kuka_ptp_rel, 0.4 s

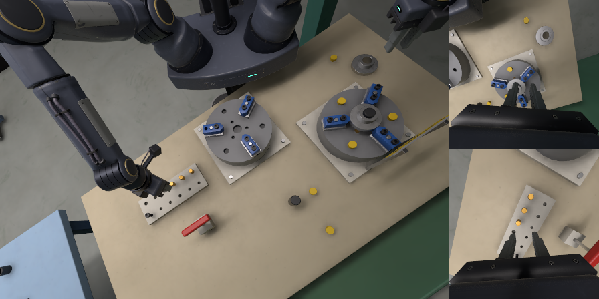R joints 13 42 3 92 -29 47 44, 503 -289 122, 0 1 -100, 56 83 1, 34. L joints 26 -4 -1 113 -20 63 -20, 303 398 292, 0 -1 -100, 0 100 -1, 24. Torso joints 588. Base. Camera 638 22 763, -31 -14 -94, 13 97 -19

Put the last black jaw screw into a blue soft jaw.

R: PTP_REL {A1 11.04, A2 10.14, A3 8.99, A4 -20.79, A5 -4.59, A6 10.04, A7 -36.83}
L: PTP_REL {A1 0.05, A2 0.07, A3 -0.05, A4 0.14, A5 -0.02, A6 -0.24, A7 -0.02}
SET_torso({t1 1.2})
